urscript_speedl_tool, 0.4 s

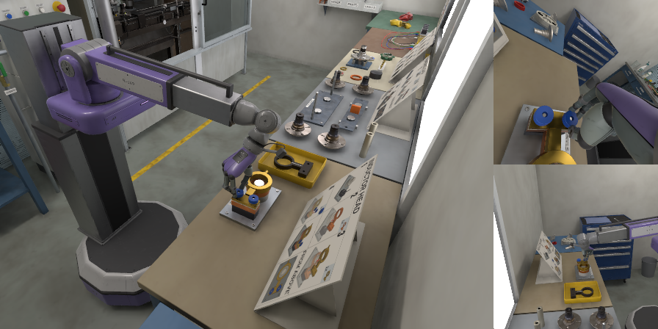R -1 641 673, 1 100 -1, -82 0 -57, 17, tips 9 31 121, 25 65 123, 6 61 122, -8 29 64, -17 31 56. Camera 1594, 3 62 78, 100 -4 0

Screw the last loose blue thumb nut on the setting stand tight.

speedl(in_tool([0.003, 0.001, 0.002, 0.00, 0.00, 0.00]), a=5)
rq_move(244)
set_thumb([-0.048, -0.077, 0.036])
set_index([0.011, 0.047, 0.014])
set_middle([0.003, 0.036, 0.017])
set_ring([-0.001, 0.000, 0.004])
set_little([-0.006, 0.000, -0.001])
